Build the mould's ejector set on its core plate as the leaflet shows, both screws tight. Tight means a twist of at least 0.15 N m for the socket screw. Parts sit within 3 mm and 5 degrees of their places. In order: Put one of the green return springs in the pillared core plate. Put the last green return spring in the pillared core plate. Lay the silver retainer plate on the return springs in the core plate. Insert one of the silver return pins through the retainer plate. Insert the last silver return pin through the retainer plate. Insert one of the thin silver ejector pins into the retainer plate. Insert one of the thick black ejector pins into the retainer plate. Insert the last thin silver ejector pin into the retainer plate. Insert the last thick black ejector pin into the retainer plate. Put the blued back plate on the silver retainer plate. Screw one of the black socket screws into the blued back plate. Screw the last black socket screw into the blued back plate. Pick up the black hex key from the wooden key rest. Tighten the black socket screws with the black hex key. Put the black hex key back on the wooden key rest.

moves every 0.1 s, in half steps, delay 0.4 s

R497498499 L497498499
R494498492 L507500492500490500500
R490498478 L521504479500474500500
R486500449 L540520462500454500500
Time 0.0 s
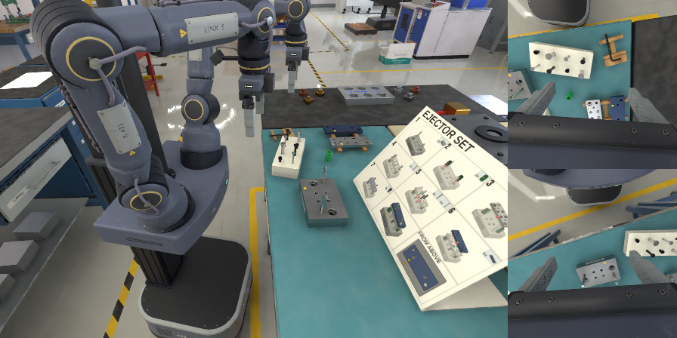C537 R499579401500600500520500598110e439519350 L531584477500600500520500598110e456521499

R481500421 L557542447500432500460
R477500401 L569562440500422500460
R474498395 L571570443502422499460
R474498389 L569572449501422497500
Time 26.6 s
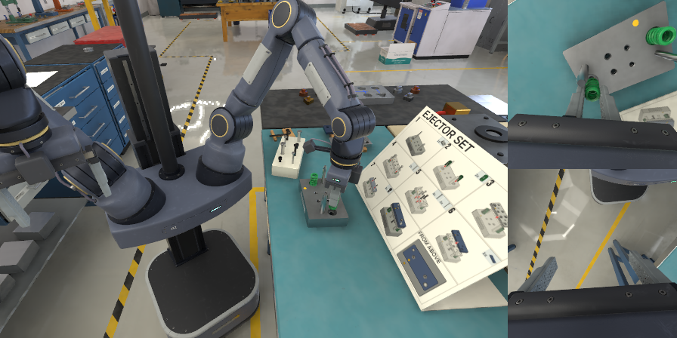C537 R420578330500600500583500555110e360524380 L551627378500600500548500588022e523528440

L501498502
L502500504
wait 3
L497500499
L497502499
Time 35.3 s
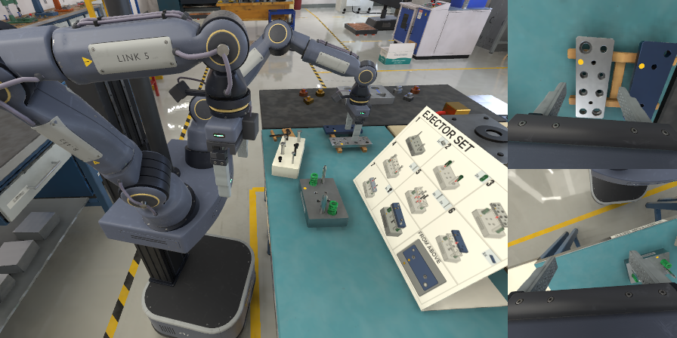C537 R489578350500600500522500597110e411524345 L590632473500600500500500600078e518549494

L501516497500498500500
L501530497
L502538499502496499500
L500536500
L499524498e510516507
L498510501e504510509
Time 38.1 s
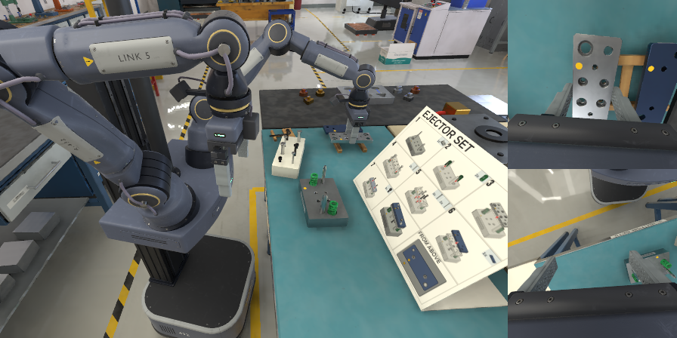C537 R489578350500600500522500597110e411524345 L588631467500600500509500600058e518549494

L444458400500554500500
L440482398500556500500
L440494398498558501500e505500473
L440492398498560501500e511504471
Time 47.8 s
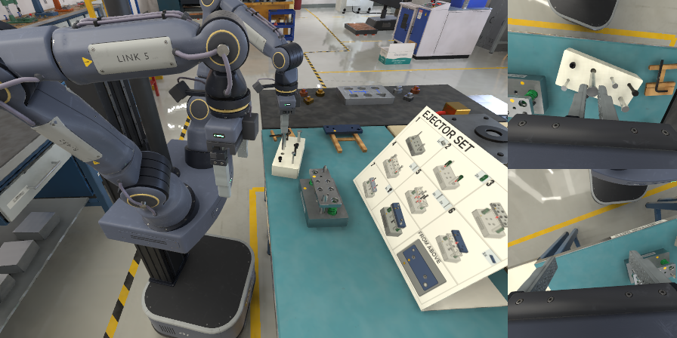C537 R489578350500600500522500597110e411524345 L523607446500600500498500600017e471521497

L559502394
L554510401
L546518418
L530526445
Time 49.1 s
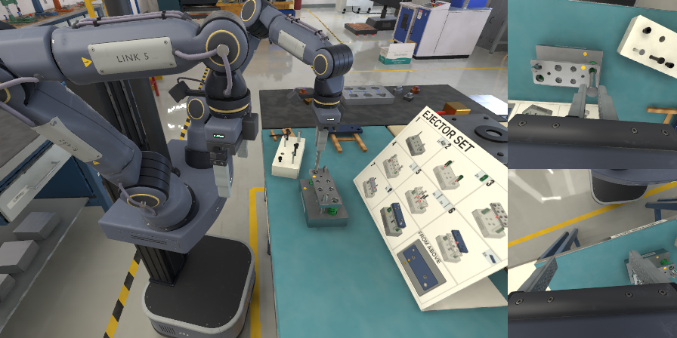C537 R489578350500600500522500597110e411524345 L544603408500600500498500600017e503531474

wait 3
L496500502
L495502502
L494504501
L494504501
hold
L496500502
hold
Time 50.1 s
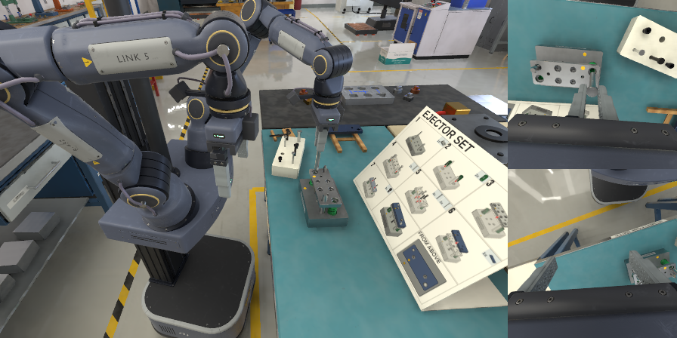C537 R489578350500600500522500597110e411524345 L543603408500600500498500600017e503531474

hold
L498504501
L498512501
L498520501
L498528501
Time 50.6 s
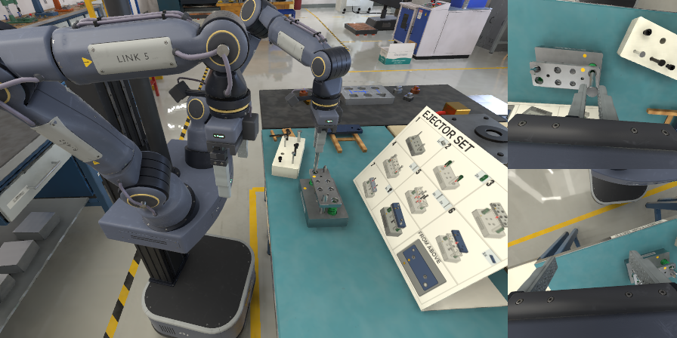C537 R489578350500600500522500597110e411524345 L543604408500600500498500600017e503531474

L498542501
L496554502
L496560502
L497558503
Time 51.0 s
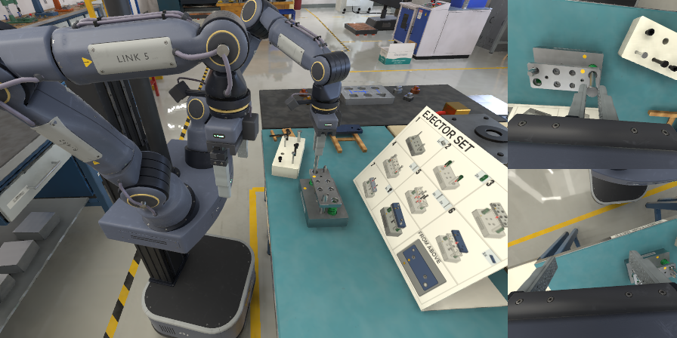C537 R489578350500600500522500597110e411524345 L543607408500600500498500600017e503531474

L497548503
L497532503e516512497
L496516502
hold
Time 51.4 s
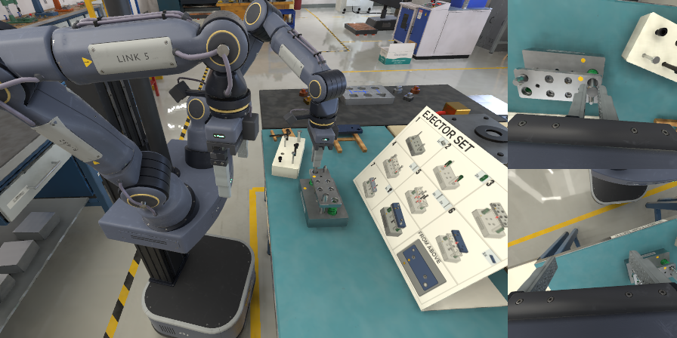C537 R489578350500600500522500597110e411524345 L543619408500600500498500600017e506533473

hold
L496498502
L496498502501500502515
L496498502501500502510
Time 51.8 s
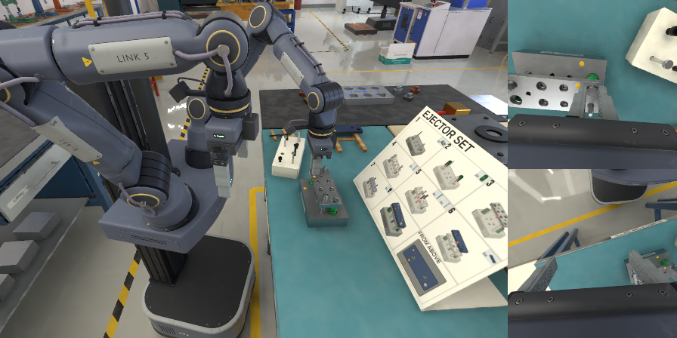C537 R489578350500600500522500597110e411524345 L543625408500600500498500600017e508535472

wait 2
L499496503
L501482511499502498500
L499466527499506498500
L495454557500514500500
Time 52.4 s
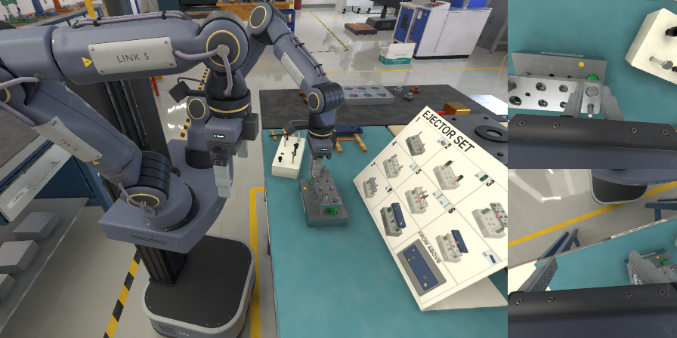C537 R489578350500600500522500597110e411524345 L542625408500600500498500600031e509535472

L495452586500522500505
L494468606500526500500
L492488613500528500500
L493496615503528501500
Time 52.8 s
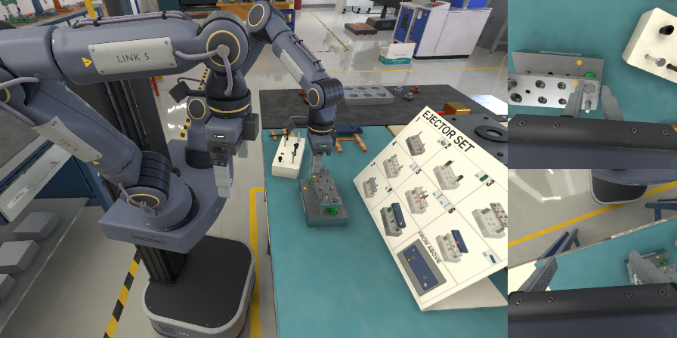C537 R489578350500600500522500597110e411524345 L543622411500600500500500600027e507533474

L494494617503530501500
L492494612500528500500
L491496610500528500500
L490500603502526499500
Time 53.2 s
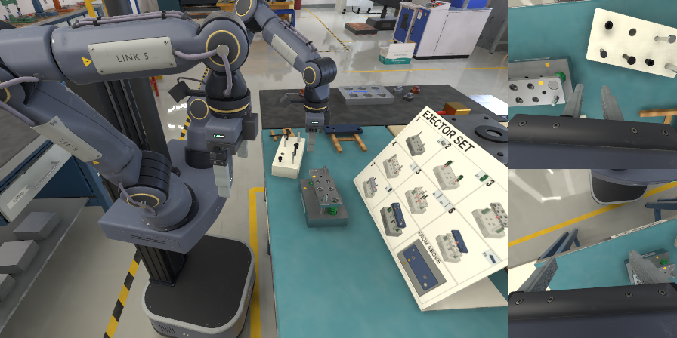C537 R489578350500600500522500597110e411524345 L542615430500600499517501599027e496528488

L490504595503524501500
L492510565500518500500
L495514533500510500500
L496510511
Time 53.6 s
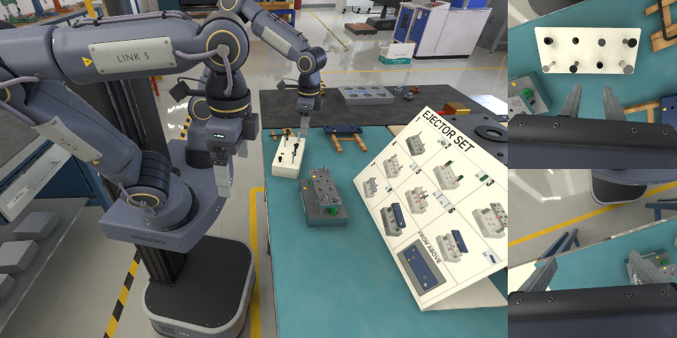C537 R489578350500600500522500597110e411524345 L540614453500600499537500593032e484525498

hold
hold
hold
hold
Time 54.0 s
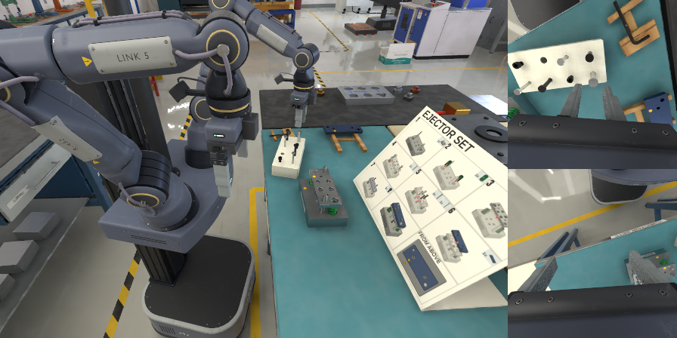C537 R489578350500600500523500597110e411524345 L539616467500600500549500587032e477524501

hold
L499498498
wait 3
L500506500
L500516500
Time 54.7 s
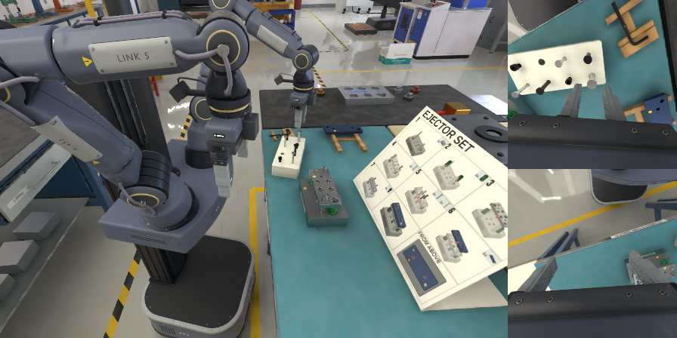C537 R489578350500600500522500597110e411524345 L539617467500600500549500587032e477524501

L500528500
L498536501
L497532499
L498522501
L498510501
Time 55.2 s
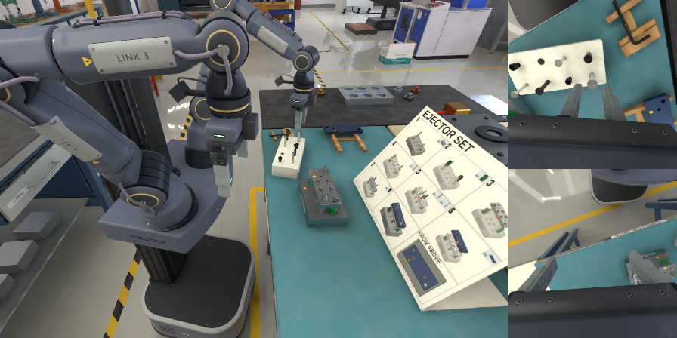C537 R489578350500600500522500597110e411524345 L539618467500600500549500587032e478524501

hold
hold
L497498499500500500469
hold
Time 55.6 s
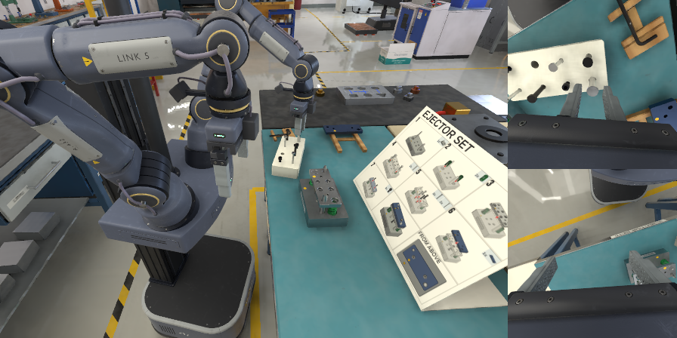C537 R489578350500600500522500597110e411524345 L539625467500600500549500587032e482526501

hold
hold
hold
hold
hold
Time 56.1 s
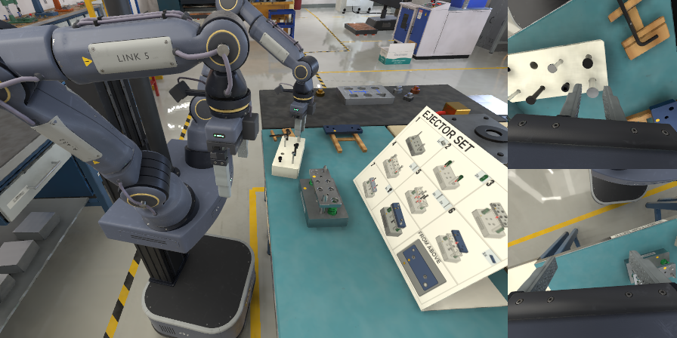C537 R489578350500600500522500597110e411524345 L539625467500600500549500587032e482526501

hold
L501482502
L501460502
L499426498
L500400491
L501392469
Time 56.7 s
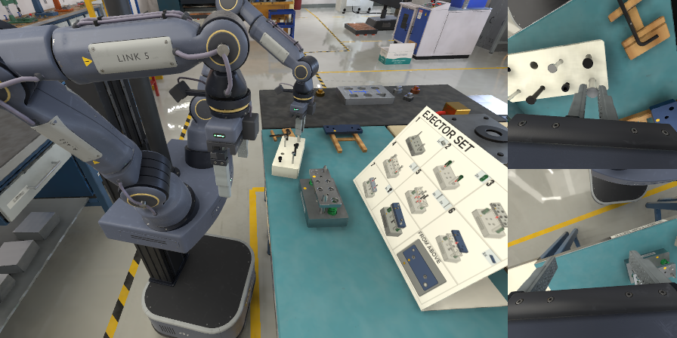C537 R489578350500600500522500597110e411524345 L539625467500600500549500587017e482526501

L500406443
L504438417
L506468398e557514485
L509490390
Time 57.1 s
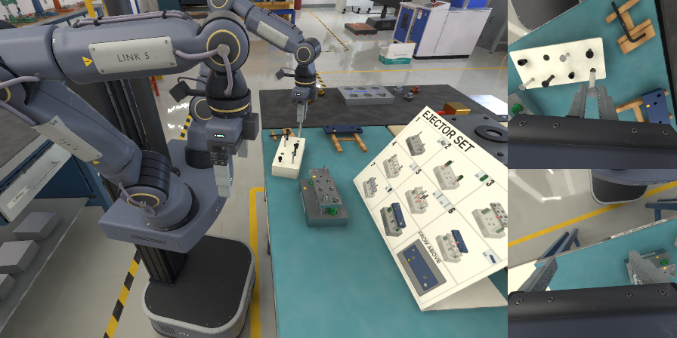C537 R489578350500600500522500597110e411524345 L540609466500600500548500587017e476523501

L514498390
L515500383
L515502379
L515498379
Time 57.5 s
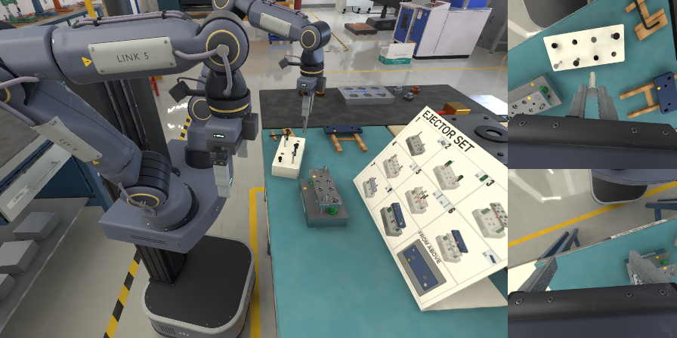C537 R489578350500600500523500597110e411524345 L541598448500600501549500587017e481524498

L515494383
L515494388
L511500389
L512502387
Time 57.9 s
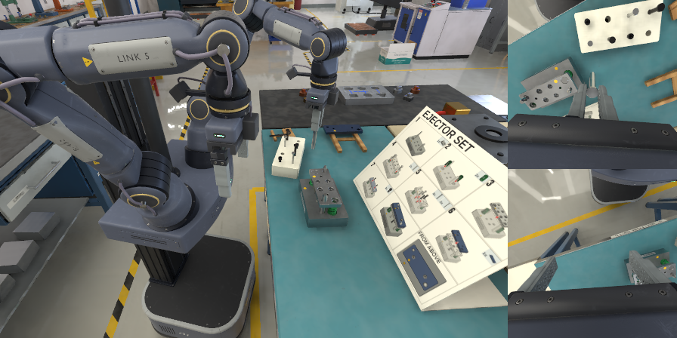C537 R489578350500600500522500597110e411524345 L545598424500600501549500587017e496529488

L511504389e536542405
L512510396
L511520409
L508524441
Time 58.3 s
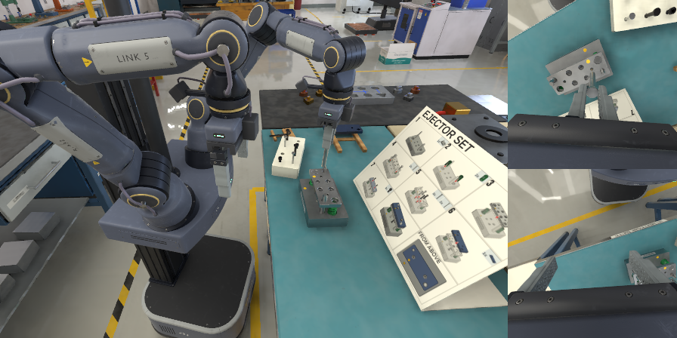C537 R489578350500600500522500597110e411524345 L548598400500600501548500587017e508534470

L502524471
L500514496
hold
hold
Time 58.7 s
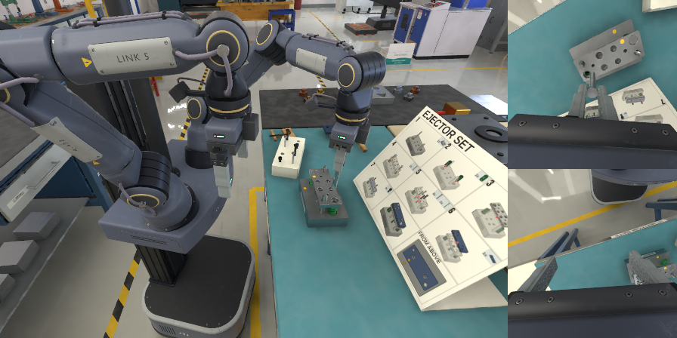C537 R489578350500600500522500597110e411524345 L550601380500600501549500587017e513543451

hold
hold
hold
hold
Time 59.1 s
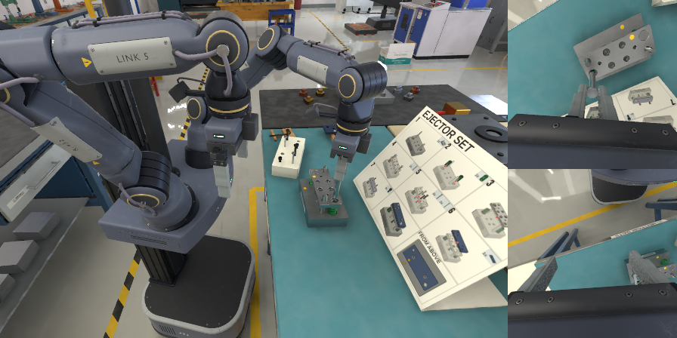C537 R489578350500600500522500597110e411524345 L550604378500600500549500587017e514546447

hold
L498498505
hold
L499498503
hold
L498502501
L499506503
L497514503
L497520503
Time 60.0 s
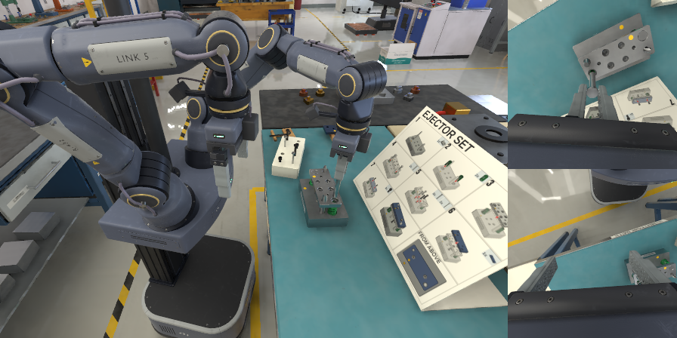C537 R489578350500600500522500597110e411524345 L550604378500600500549500587017e514545448

L497530503
L499546503
L497556503
L497564503
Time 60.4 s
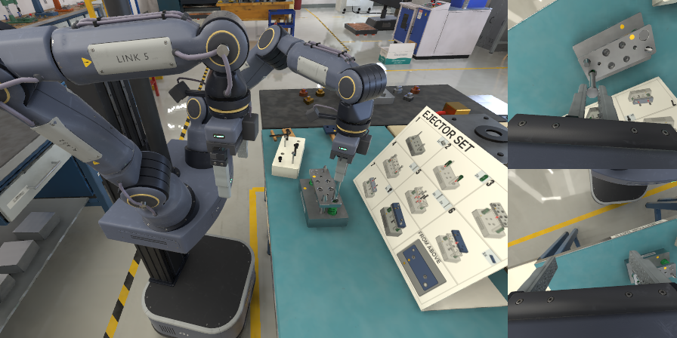C537 R489578350500600500522500597110e411524345 L550605378500600500549500587017e515546448

L496558502
L496546502
L496528500
hold
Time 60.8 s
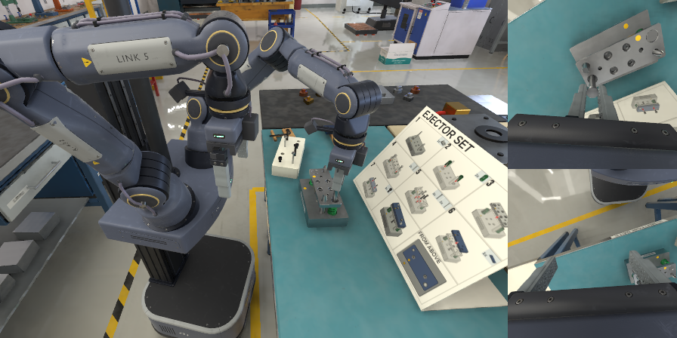C537 R489578350500600500522500597110e411524345 L550614378500600500549500587017e516547448

hold
hold
L496498500500500500515
L496498500500500500509
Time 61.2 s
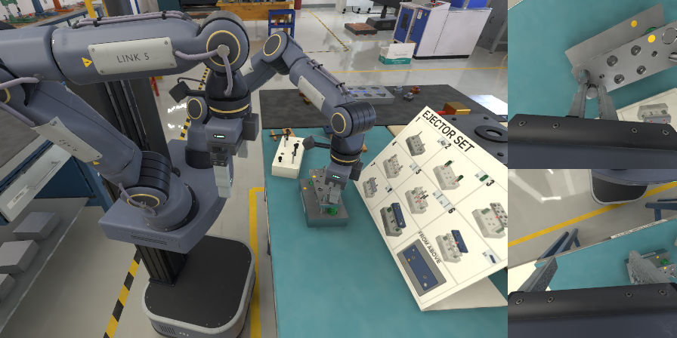C537 R489578350500600500522500597110e411524345 L550624378500600500548500588017e518550448

hold
L496498502
hold
hold
L499496503
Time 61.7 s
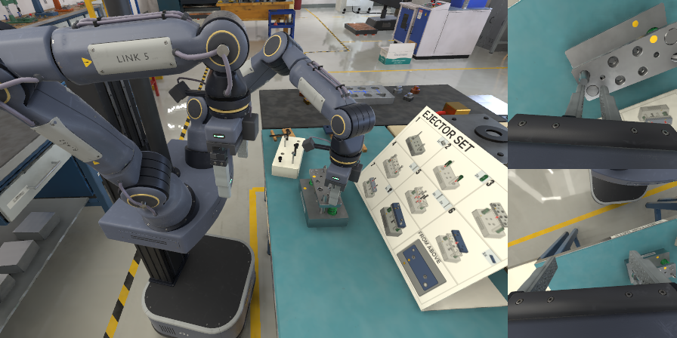C537 R489578350500600500522500597110e411524345 L550625378500600500548500588029e518550448

L498482501
L497466503
L491454513e495486518
L485452531e491476533
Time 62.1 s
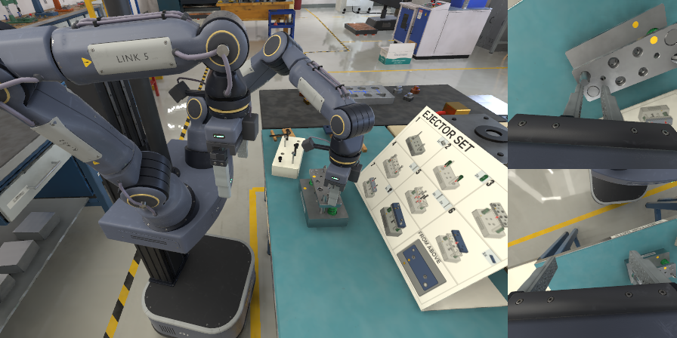C537 R489578350500600500523500597110e411524345 L550625378500600500548500588026e518550448

L478470558e488466556
L471488581
L468498598
L467498601
